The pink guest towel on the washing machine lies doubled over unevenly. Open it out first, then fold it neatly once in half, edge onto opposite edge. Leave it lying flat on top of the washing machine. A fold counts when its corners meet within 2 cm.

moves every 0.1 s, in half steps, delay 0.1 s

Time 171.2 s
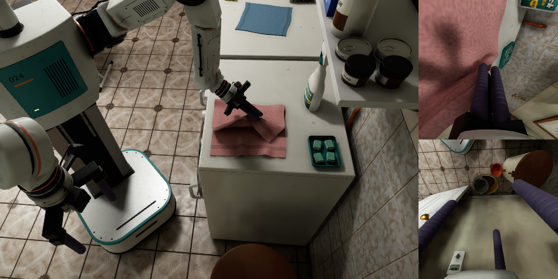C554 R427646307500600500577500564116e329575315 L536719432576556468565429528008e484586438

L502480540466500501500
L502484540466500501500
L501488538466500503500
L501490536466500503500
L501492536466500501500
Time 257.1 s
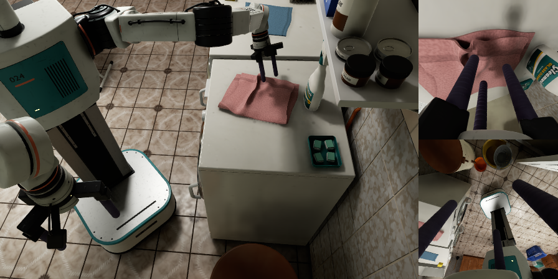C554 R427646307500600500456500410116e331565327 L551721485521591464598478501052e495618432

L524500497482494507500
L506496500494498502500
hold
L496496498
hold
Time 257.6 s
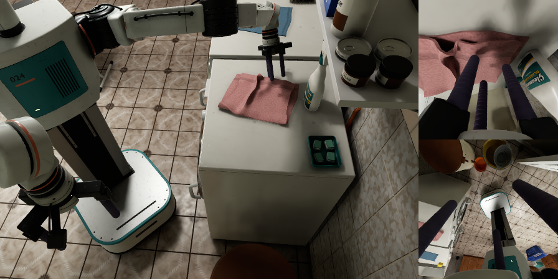C554 R427646307500600500456500410116e331565327 L557721484516586452599486508052e499620442

hold
L482496493
L465496485
L463502481
L469510483
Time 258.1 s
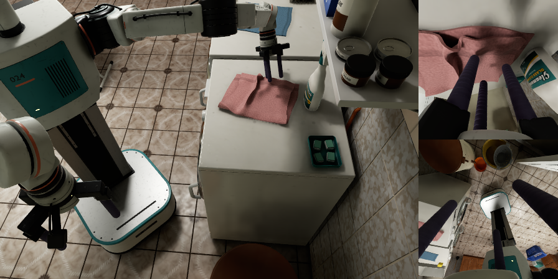C554 R427646307499600500456500410116e331565327 L553721482516586452599486508052e497617438

L478516489
L488518498
L498514500
L502510500
L508502498
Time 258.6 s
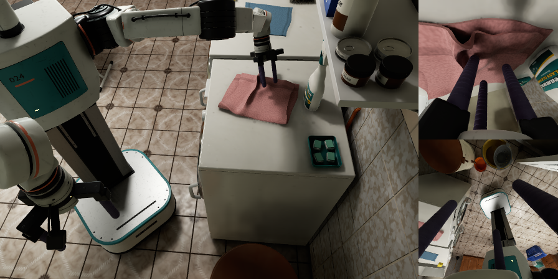C554 R427646307500600500456500410116e331565327 L550726479516586452599486508052e498619438

L514498499
L520498499
L522498499
L522496501
L522496501
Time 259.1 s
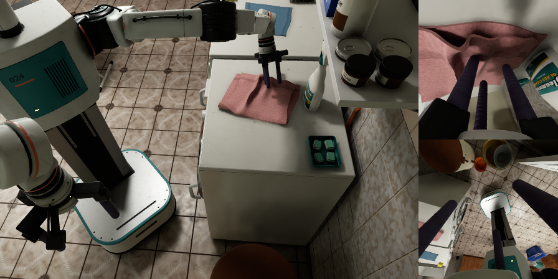C554 R427646307500600500455500410116e331565327 L555726479516586452599486507052e498622439

L514498501
hold
hold
hold
hold
hold
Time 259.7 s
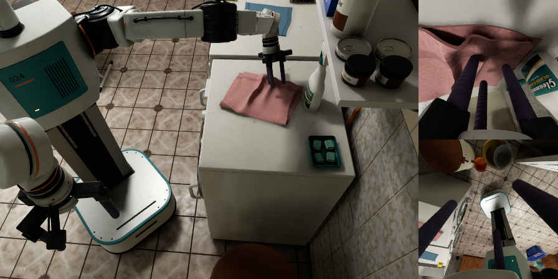C554 R427646307500600500456500410116e331565327 L558726479516586452599486508052e499623440

hold
L494498504504502510491
L492500508505502522480
L494502512507502528500
L493504516507504530470
L493506518507504530500
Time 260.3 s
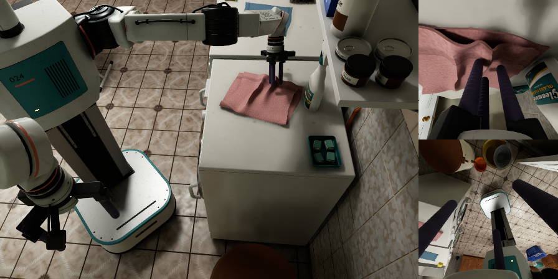C554 R427646307500600500456500410116e331565327 L557727481497590456600506505019e500628443

L491506518507502530500
L494504512511502530500
L496504504513500531500
L496504500513500529500
L496504500511500522510
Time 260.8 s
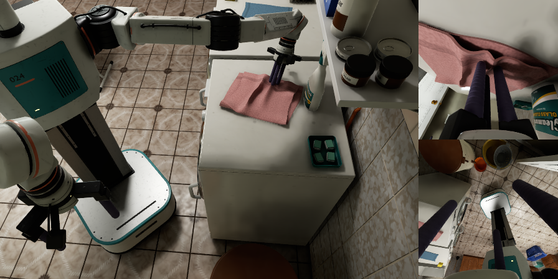C554 R427646307500600500456500410116e331565327 L556729484470589466594534506020e501638450

L492502500506500508500
L488500500500500496520
L486496497500502490500
L484496497500502490531
L486496497500500492500
